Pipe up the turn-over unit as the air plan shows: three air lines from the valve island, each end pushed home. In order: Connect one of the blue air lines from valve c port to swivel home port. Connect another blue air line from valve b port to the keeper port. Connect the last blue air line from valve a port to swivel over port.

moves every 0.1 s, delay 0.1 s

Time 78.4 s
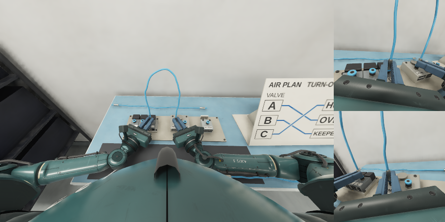C548 R511606332459506591591500541010e606588271 L482606333544505590590500456010e388585262 E500548

hold
hold
L500500500
hold
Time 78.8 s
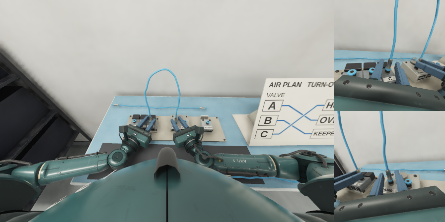C548 R511607332459506591591500541030e606588271 L482607333544505590590500456030e388585262 E500548

hold
R500500499 L500500499
R503498493 L497498494
R505495487 L494496488
R507493485 L493493486
R507492487 L493491487
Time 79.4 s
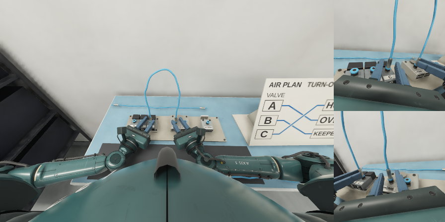C548 R512606329459506591591500541030e607587270 L481606330544505590590500456030e386584260 E500548

R507490487 L493490487
R506489487 L494489487
R503493492 L497493492
R501498498 L499498497
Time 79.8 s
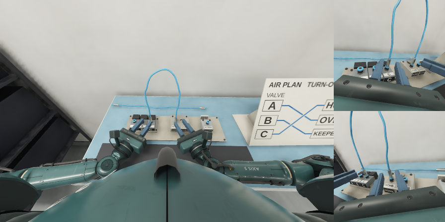C548 R515601324459506591591500541030e611586267 L478601324544505590590500456030e383581256 E500548

hold
hold
R501497500501498499500 L498497501501502502500
R502494500502496499500 L497494502503504504500
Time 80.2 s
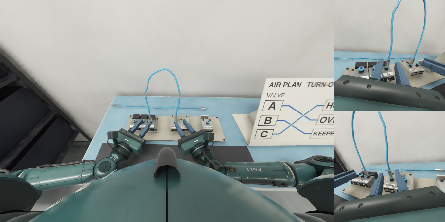C548 R515601323459506591591500541030e611585267 L477601324544505590590500456030e382581256 E500548

R505491500503494498500 L494491502504506505500
R507488501504492496500 L492489502505507507500
R508487502505491495500 L490487503506509509500
R508487502505491495500 L489486504507510511500
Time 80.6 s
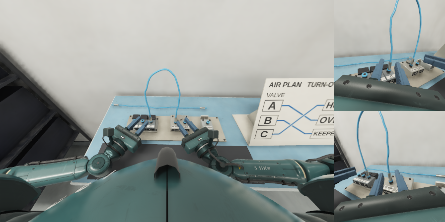C548 R516598323453504588588496547030e616580266 L475598324549504587587508451030e378574255 E500548

R508487502505490494500 L489487504507509512500
R508487502505490493500 L489488503507508512500
R508488503505491493500 L489489504506508512500
R507490504505491492500 L489491505506508512500
